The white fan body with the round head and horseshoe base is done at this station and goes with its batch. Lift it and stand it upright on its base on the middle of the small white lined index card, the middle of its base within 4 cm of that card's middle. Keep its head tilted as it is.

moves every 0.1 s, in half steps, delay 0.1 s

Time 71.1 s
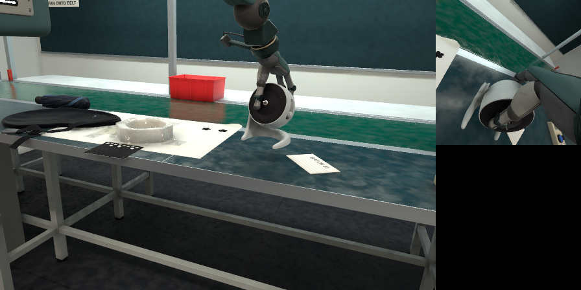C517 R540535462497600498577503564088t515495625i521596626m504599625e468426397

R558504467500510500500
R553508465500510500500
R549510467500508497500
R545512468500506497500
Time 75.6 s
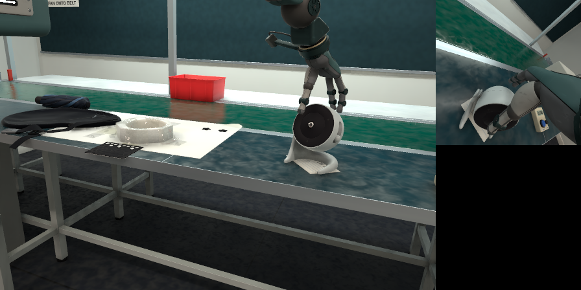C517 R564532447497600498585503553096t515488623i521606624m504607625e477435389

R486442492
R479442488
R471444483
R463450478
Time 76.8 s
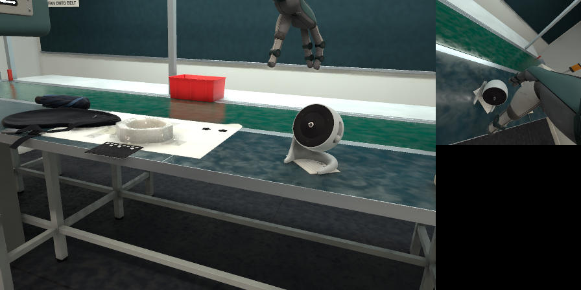C517 R542508434498600498585503553096t515488623i521606624m504607625e463399380

hold
R499500499
hold
hold
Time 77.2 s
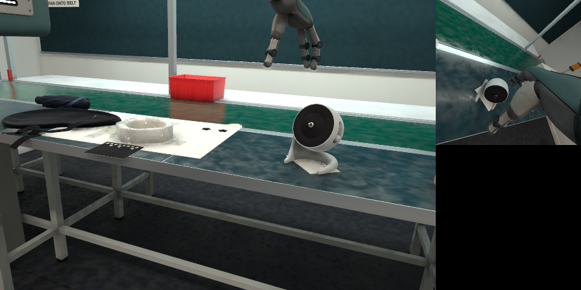C517 R541508433497600498585503553096t515488623i521606624m504607625e462398379

R500500500
hold
hold
hold
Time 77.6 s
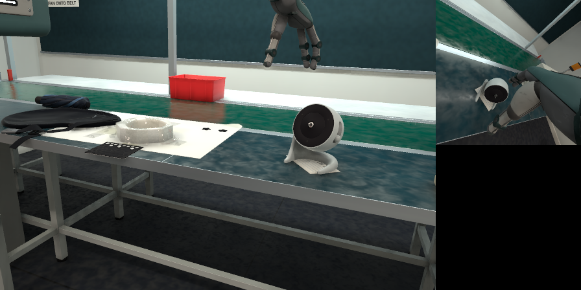C517 R541508433497600498585503553096t515488623i521606624m504607625e462398379

hold
hold
hold
hold
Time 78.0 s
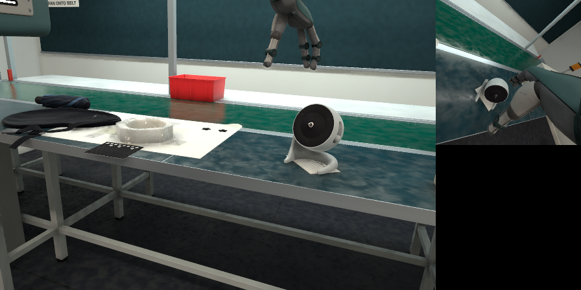C517 R541508433497600498585503553096t515488623i521606624m504607625e462398379

done
